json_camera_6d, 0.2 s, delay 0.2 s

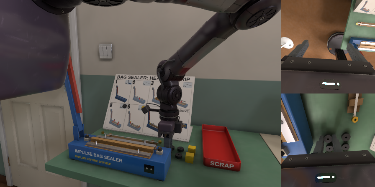R 98 205 635, 1 98 18, 36 -17 92, 23. L -387 -153 789, 0 98 18, 94 6 -33, 110. Base. Camera 341, 0 -98 -18
{"right": {"position": [0.098, 0.205, 0.635], "rotation": [-0.933, -0.057, 0.355, 0.359, -0.174, 0.917], "gripper": 0.023}, "left": {"position": [-0.387, -0.153, 0.789], "rotation": [0.339, -0.172, 0.925, 0.941, 0.061, -0.333], "gripper": 0.110}, "base": [0.000, 0.000, 0.000]}

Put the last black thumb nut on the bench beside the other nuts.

{"right": {"position": [0.099, 0.207, 0.635], "rotation": [-0.933, -0.057, 0.355, 0.359, -0.174, 0.917], "gripper": 0.019}, "left": {"position": [-0.387, -0.153, 0.789], "rotation": [0.339, -0.173, 0.925, 0.941, 0.061, -0.333], "gripper": 0.110}, "base": [0.000, 0.000, 0.000]}
